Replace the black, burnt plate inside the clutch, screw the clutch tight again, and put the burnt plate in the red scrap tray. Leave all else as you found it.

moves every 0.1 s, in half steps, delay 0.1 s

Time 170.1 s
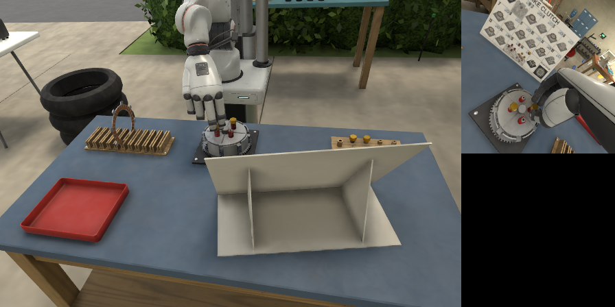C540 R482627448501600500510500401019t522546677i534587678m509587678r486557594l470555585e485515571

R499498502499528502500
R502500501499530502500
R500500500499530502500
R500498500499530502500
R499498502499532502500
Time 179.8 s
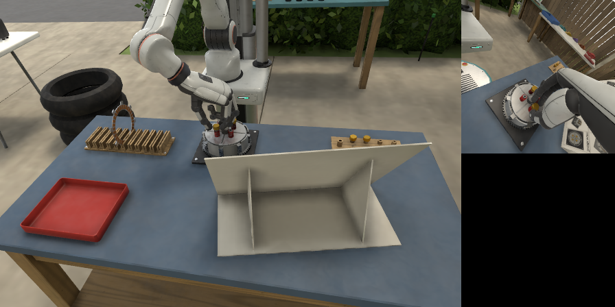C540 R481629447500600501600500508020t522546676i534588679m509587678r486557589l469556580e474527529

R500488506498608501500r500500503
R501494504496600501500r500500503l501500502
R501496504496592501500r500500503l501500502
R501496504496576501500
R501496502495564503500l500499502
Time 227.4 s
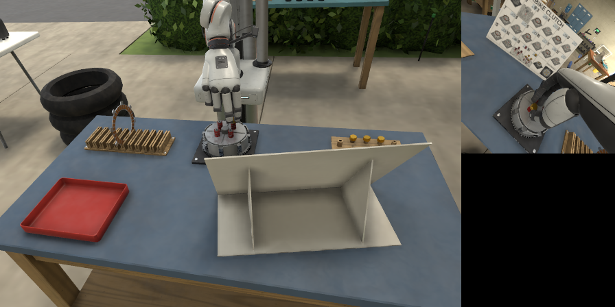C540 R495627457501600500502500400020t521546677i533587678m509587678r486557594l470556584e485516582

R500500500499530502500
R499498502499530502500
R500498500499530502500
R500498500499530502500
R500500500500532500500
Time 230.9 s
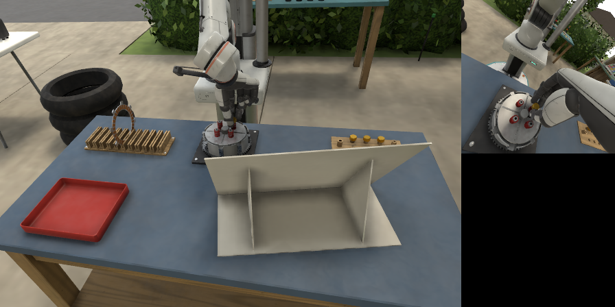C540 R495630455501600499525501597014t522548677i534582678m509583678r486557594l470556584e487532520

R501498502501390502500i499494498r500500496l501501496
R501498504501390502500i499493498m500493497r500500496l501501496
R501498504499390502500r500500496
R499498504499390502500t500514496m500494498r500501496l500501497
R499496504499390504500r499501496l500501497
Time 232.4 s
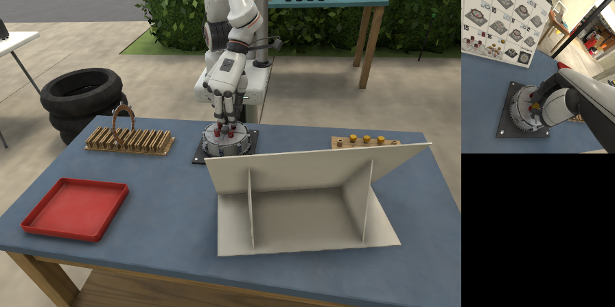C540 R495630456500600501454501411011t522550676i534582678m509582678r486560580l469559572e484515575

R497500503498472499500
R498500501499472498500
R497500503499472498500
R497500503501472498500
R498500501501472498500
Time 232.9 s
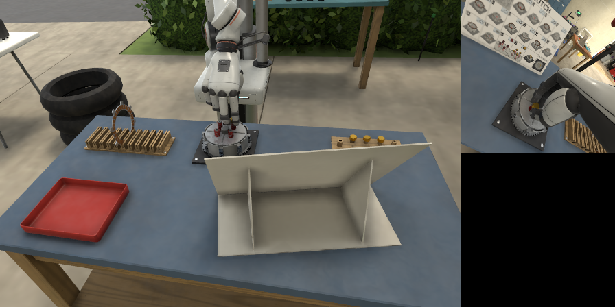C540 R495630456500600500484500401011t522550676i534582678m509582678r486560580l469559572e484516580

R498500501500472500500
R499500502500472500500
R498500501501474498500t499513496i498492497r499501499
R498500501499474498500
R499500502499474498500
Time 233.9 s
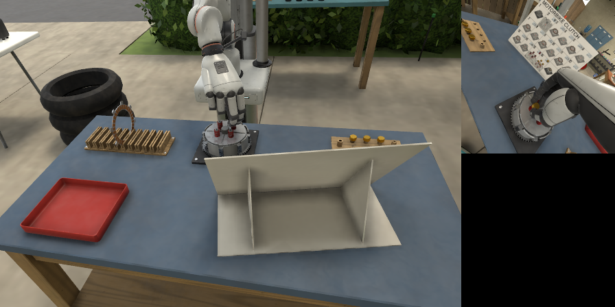C540 R494630456500600499534500406011t522550676i534582678m509582678r485561579l469559572e485515576

R500498500501452498500
R498498499501448498500
R498498499501442498500
R500498500501428498500
R500498500502414499500
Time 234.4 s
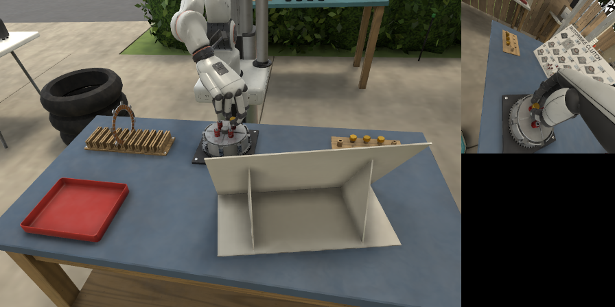C540 R494630456500600499572499431011t521550676i533582678m509582678r485561579l469559572e483516564

R500498500502402499500
R500498500502396499500
R500498500504394499500
R501498498504394501500
R501498498504424501500
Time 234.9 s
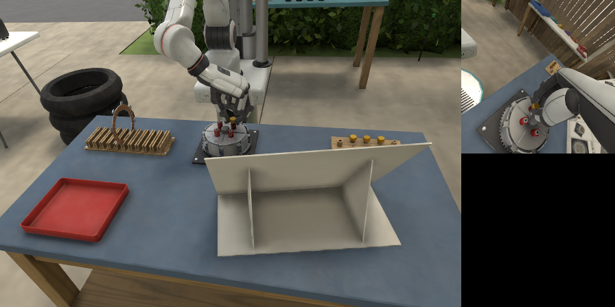C540 R494630456500600497599500515011t521550676i533582678m509582678r485561579l469559572e479522539

R502498501504468501500
hold
R500498500504500501500
hold
hold
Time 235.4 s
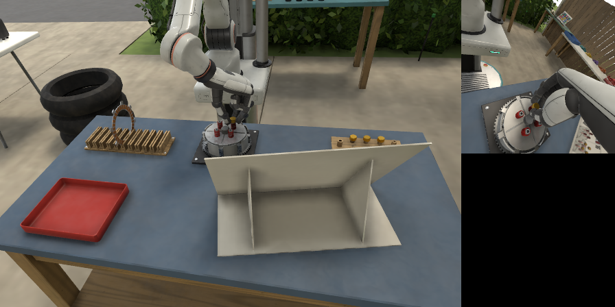C540 R494630455500600499588500548011t522550676i534582678m509582678r485561579l469559572e479526530

R499498504t499512497i499494498m500495498
Rt499505499i499497499m500498499
Rt501500500i500501500m500501500
Rt500499500
Rt500499500i500502500m500502500
Rt500498500i500502500m500502500
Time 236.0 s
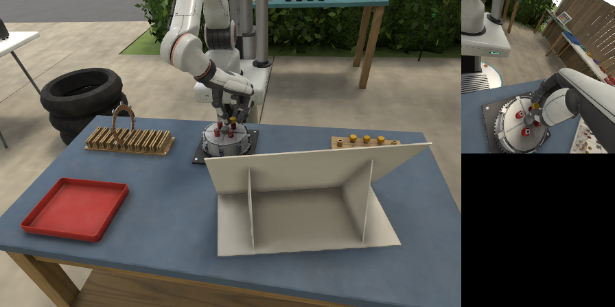C540 R494630455500600500588500548015t521548677i534583678m509583678r485561579l469559572e479526530

Rt500498500i500503500m500503500
Rt500498499
Rm500502500r500499502l500499502
R499496504500508500500r501496504l500500504
R499490504500546500500r500498508l501497507
R499482504500586500500t500501501r500499506l501499504
R498480506498606499500i500501500r500500504l502497505
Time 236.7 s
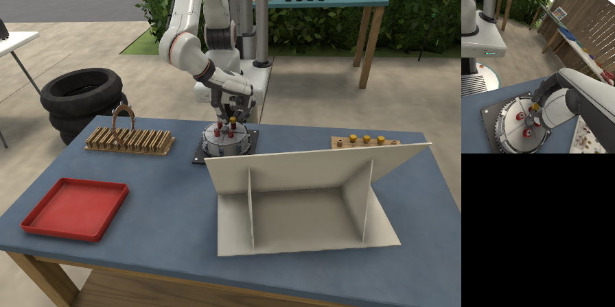C540 R494630456500600500594500535020t521545676i534586678m509587678r486557584l469558577e479525533

R498484506496608501500r500500503l501498504
R499490504496604501500r500500503l501498504
R501494504496598501500r500500503
R501496504496584501500r500500503l500501502
R501496504496566501500r500500503
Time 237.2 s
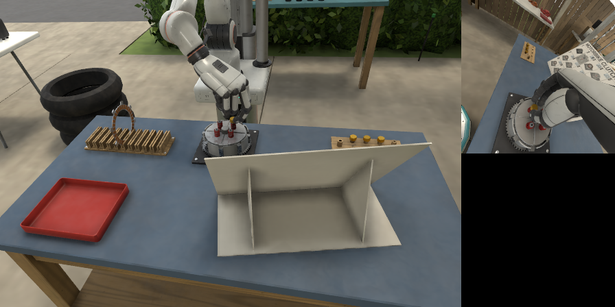C540 R494627456500600502582501443020t521546677i534587678m509587678r486557591l470555583e482516560

R499498502496556501500
R499498502497554503500
R501498502497548503500
R502496501497538503500
R500498500498530501500
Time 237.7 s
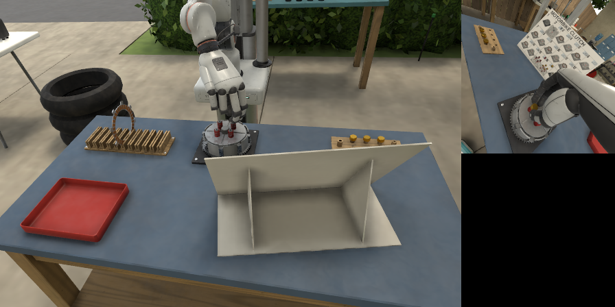C540 R494627457501600501541500409020t521546677i534587678m509587678r486557594l469556585e485515576

R500498500498528501500
R501498502499528502500
R501498502499530502500
R500498500499530502500
R500498500499528502500
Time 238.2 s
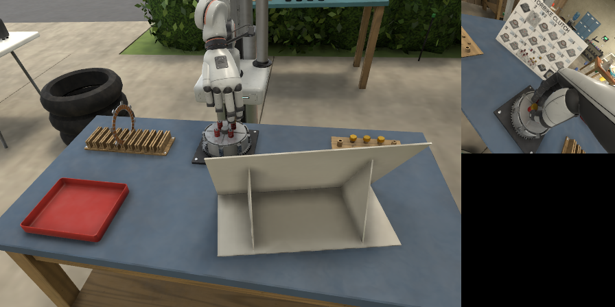C540 R495627457501600500513500401020t521546677i534587678m509587678r486557594l469556585e485516581

R500498500499530502500
R500498500499530502500
R500500500499530502500
R499500502499530502500
R498498501500530500500
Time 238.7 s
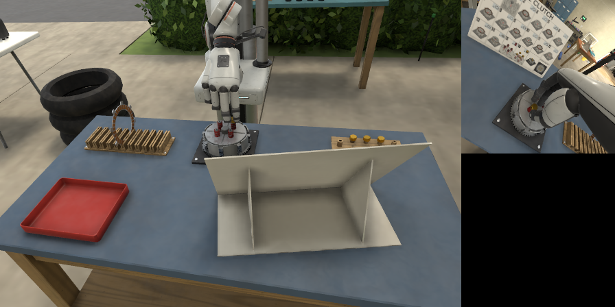C540 R495626457501600500485500401020t521546677i534587678m509587678r486557594l469556585e484516582

R498498499500532500500
R500500500499536502500
R500500500501550502500
R500498500501568502500
R501500498499580502500
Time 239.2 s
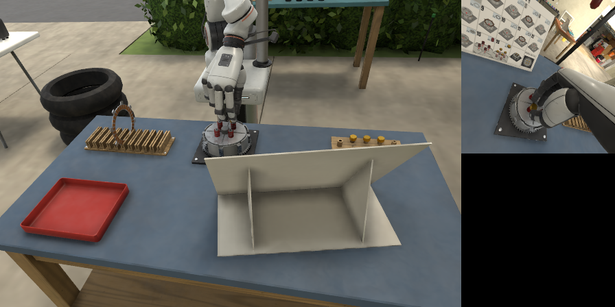C540 R495626457501600499452500413020t521546677i534587678m509587678r486557594l469556585e484515578

R501502498500590500500
R501502498502600501500
R501502498504604501500
R501502498504608501500
R500502500504610499500
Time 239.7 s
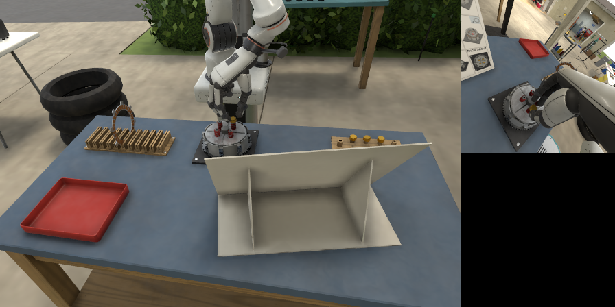C540 R495626456500600498402500481020t521546677i534587678m509587678r486557594l469556585e492517555

R499504502502612499500
R499504502502610499500
R499502502503608497500
R498502501503610497500
R498502501501608496500
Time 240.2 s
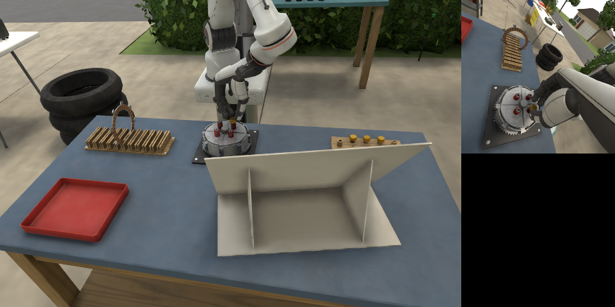C540 R495626455499600498434501575020t521546677i534587678m509587678r486557594l469556585e497527529

R498506501501608496500
R497508503501610496500
R497514503500610494500
R497514503497600495500
R499506504497558495500
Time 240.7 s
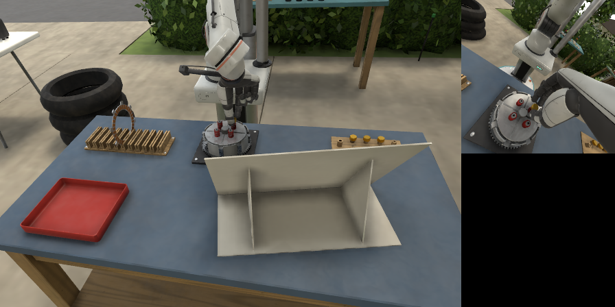C540 R494629455498600500530500595020t521546677i534587678m509587678r486557594l469556585e487532520

R501498502498520493500
hold
hold
R499500502
Rt500502500m500499500
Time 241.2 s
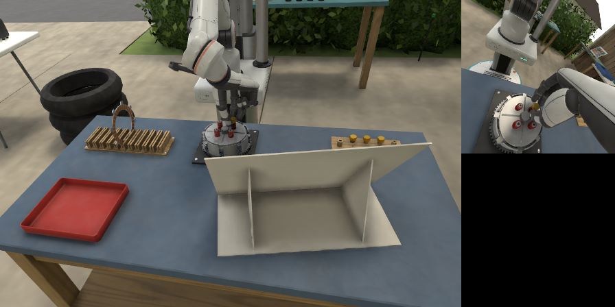C540 R494630455500600500554500584020t521546677i534587678m509587678r486557594l469556585e484531522

Rt500503499
R501498502t500507498i500497499m500497499r500500498l501500499
Rt501510497i499495499m500495498r500500496l501500496
Rt501513496i499494498m500494497r500500496
Rt501513496r500500496l501501496
Rr500500496l501501496
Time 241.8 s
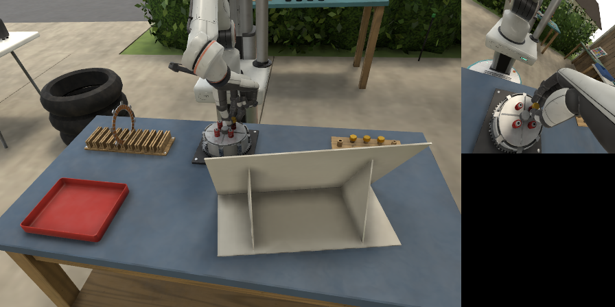C540 R494630455500600500553500585013t522550676i533584677m509583677r486557590l470556581e484531522

R501496504500472500500m500497499r500501496
R501496504500428500500r500501496l500501497
R503498503499400502500r500501496l500501497
R503498503499390502500r499501496l500501497
R503498505501388502500r499501497l500501497
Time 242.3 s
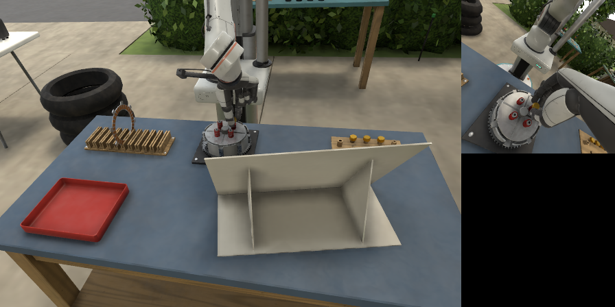C540 R495630455501600499512501599012t522550676i533583677m509583677r486558584l470558576e489532520

R501498504501390502500r499502498
R501496504501390502500
R498496506501390504500t499512497r500502498l500501499
R498496506499388504500
R498496506499392502500
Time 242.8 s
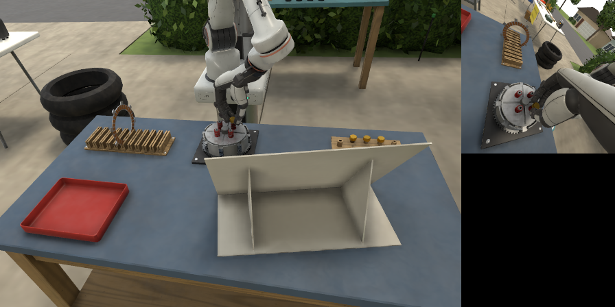C540 R495630456501600500420501560012t523550676i533584677m509583677r486560580l469559573e497526532

R496498505499390502500
R496498505499388502500
R496498505499390502500
R495498503498394499500
R495498503498404499500
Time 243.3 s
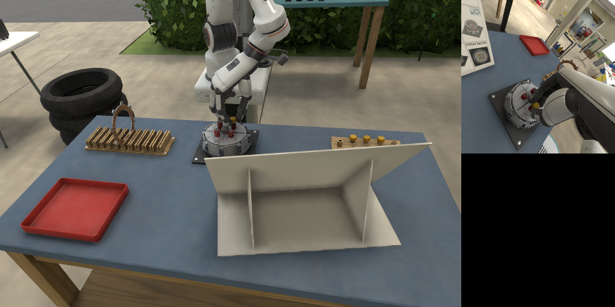C540 R496630456500600500407500462012t522550676i533584677m509583677r486561579l469560572e491517558

R497498503498414499500
R497498503498424499500
R495498503498436499500
R496498501496454499500
R498498501499468498500
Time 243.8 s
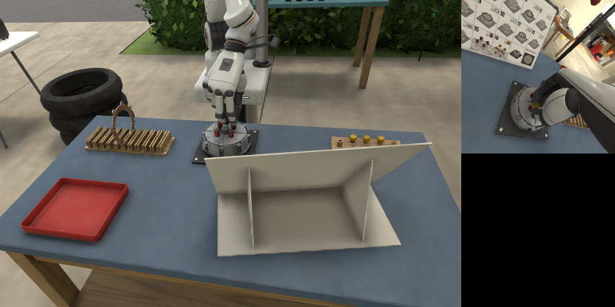C540 R495630457500600501459501409012t522551676i533584677m509583677r486561579l469560572e484515577

R498498501499472498500
R498500501498472499500
R498500501498472499500
R498500499501472498500
R498498499501472498500
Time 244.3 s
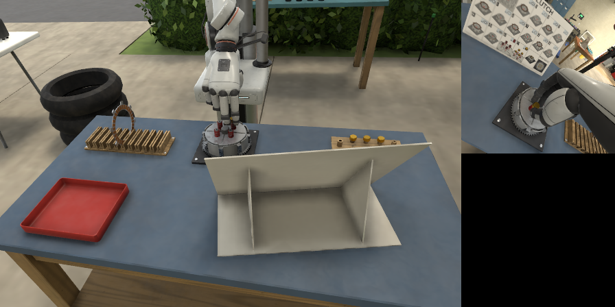C540 R495630457500600500487500401012t522551676i533584677m509584677r486561579l469560572e484516580

R498498499501472498500
R498500499498472499500
R498500499498472499500
R498498499501472498500
R498498499501474498500
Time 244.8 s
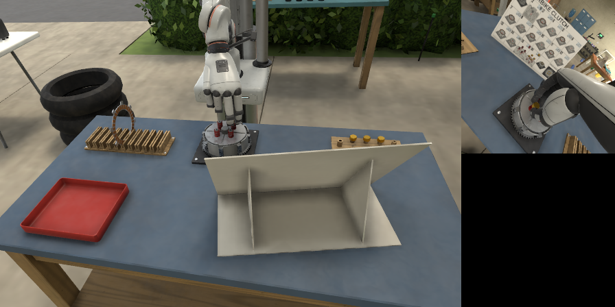C540 R494630456499600499513500401012t522551676i533584677m509584677r486561579l469560572e485516579

R500500500501474498500
R500498500501472498500
R500498500501472498500
R500500500501464498500
R500498500501454498500
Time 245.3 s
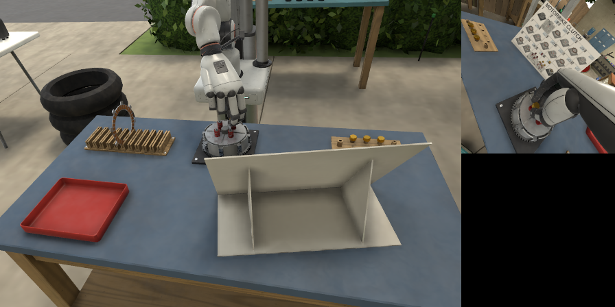C540 R494630456500600500538500408012t522551676i533584677m509584677r486561579l469560572e485515575

R501498498499446498500
R501498498501444498500
R500498500502432499500
R501498498502416499500
R502498499502404499500
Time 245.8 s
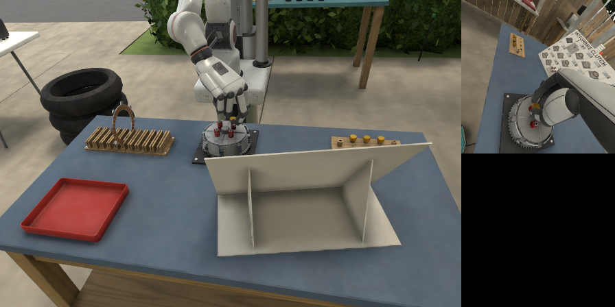C540 R494630456499600499580500439012t522551676i533584677m509583677r486561579l469560572e483516561

R502498501502396499500
R502498501504390499500
R502498501504390499500
R502498501506416500500
R504498501506462500500t499512496
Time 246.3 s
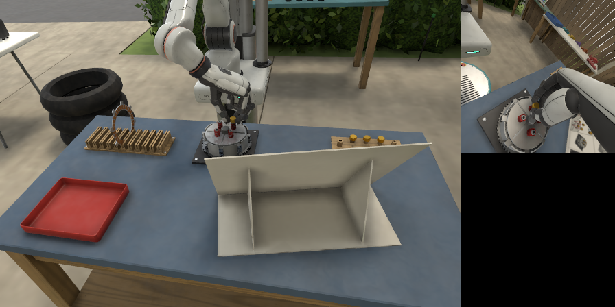C540 R494630455500600497595501532012t522551676i533584677m509583677r486561579l469560572e479524535

R503498503506490502500
hold
hold
R501498504t498511496i500497500m500498499
R500498506t498508498i500498500
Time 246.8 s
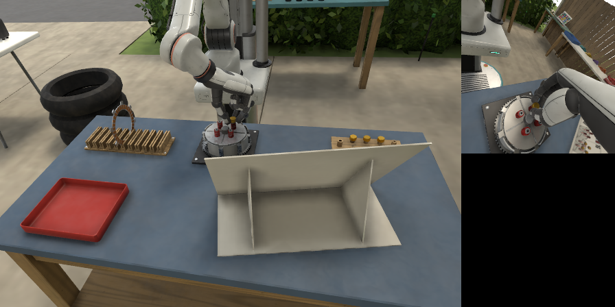C540 R494630455500600499588500548012t522551676i533584677m509583677r486561579l469560572e479526530

Rt500503500i500499500m500499500
Rt501500500i500501499m500501500
Rt501499500i500502500
Ri500502500m500502500
R499500504500500500500
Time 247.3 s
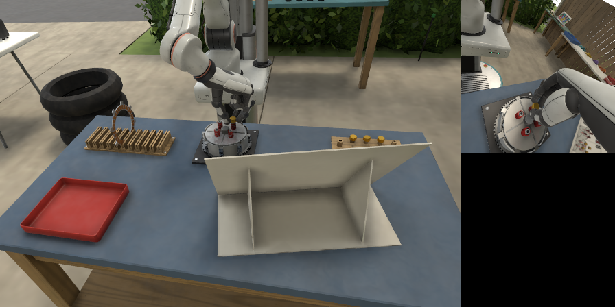C540 R494630455500600500588500548015t522548677i534585677m509584677r486561579l469560572e479526530

R499498504500508500500i500499500
R499490504500546500500t500501499i500498500
R498482506500586500500
R498480508498604499500t501502499
R498484506498608501500
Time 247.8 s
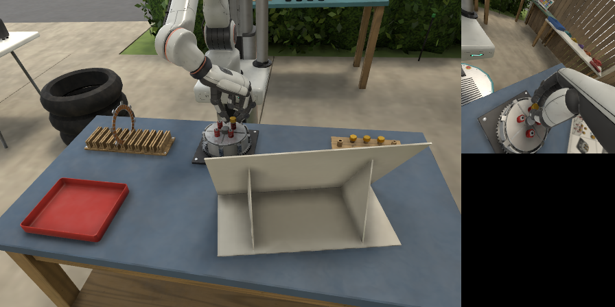C540 R494628456500600501599500517016t522548676i534584677m509585677r486561579l469560572e479523538

R499490504498604501500t500498500r500499502l500499502
R501494504496596501500i500502500m500501500r500499505l501497504
R501496504496580501500i500502501r500498505l501497508
R501496504496564501500i500502501m500501501r500498509l501499504
R499498502495558503500i500501501l500500502
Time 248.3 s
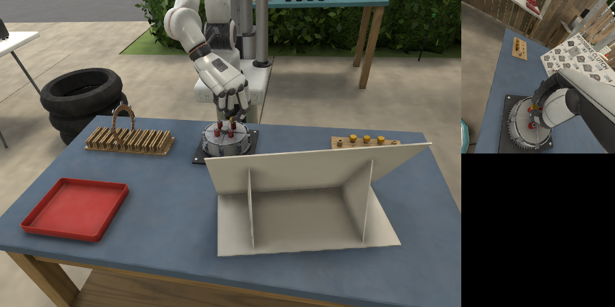C540 R494626456501600502574500432018t522547676i534585677m509586677r486559584l469557577e483516564

R499498502497554503500t499499500i500501500r500499506l500500502
R501498502498546501500
R501498502498538501500r500500503l501500502
R499498502497532503500l501500502
R500498500497530503500l500500502
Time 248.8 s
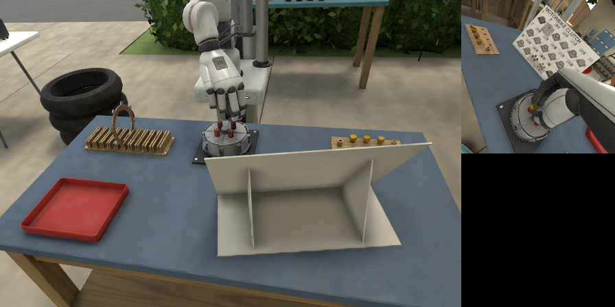C540 R494626457501600501535500406020t521546676i534587678m509587678r486557593l469557581e485515577

R500498500499530502500l500500502
R499498502499528502500l500499502
R499498502499528502500l501499501
R502498501499528502500l501499501
R500498500499530502500
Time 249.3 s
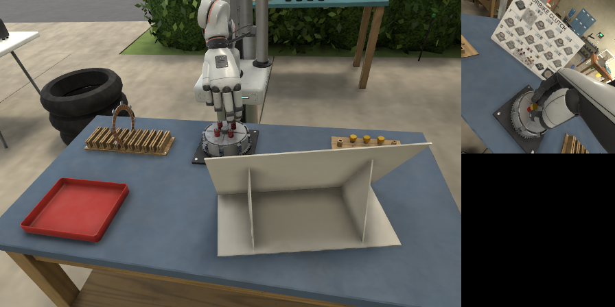C540 R495626457501600500507500400020t521546676i534587678m509587678r486557594l469556584e485516582

R500498500499530502500
R500498500500530500500
R500500500500530500500
R498500501499532502500
R498498501499532502500
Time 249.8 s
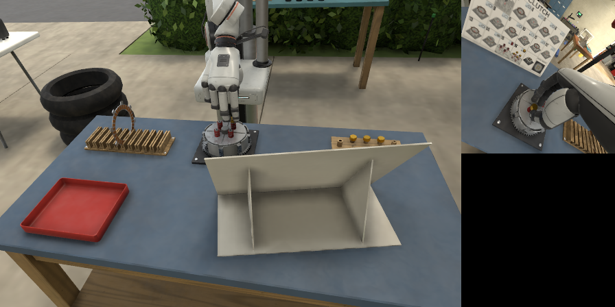C540 R495626457501600500479500402020t521546676i534587678m509587678r486557594l470555585e484516582

R500498500499534502500
R501500498501550502500
R501500498502568501500
R501500498500578500500
R500500500501592502500
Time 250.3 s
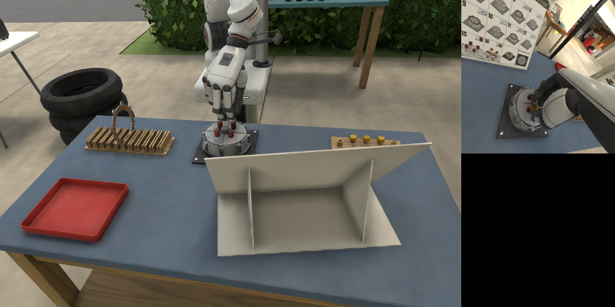C540 R495626456501600499440500420020t521546676i534587678m509587678r486557594l470555585e484515575

R500500500501602502500
R501502498502606501500
R501504498504610499500
R500504500504608499500
R500502500504610499500
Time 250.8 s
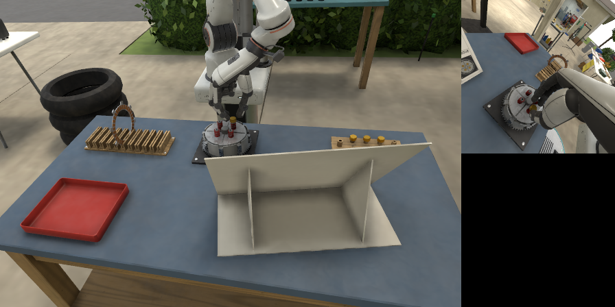C540 R495626456500600497400500501020t521546676i534587678m509587678r486557594l470555585e494519550

R498502501502608499500
R498504501503612497500
R498502501503608497500
R498502501501610496500
R497504503501610496500
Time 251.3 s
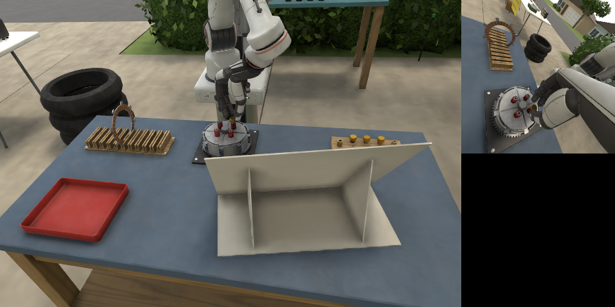C540 R495626455498600499450500587020t521546676i534587678m509587678r486557594l470555585e495529526

R497508503501608496500
R497514503499608496500
R499514504497600495500
R499506502498560493500
R499500502498522493500
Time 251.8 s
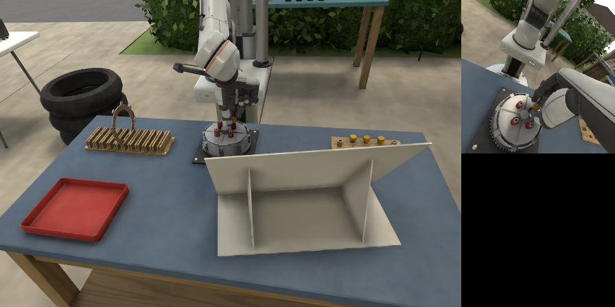C540 R494630456497600501545501589020t521546676i534587678m509587678r486557594l470555585e485532521

hold
hold
hold
Rm500499500
R501498502
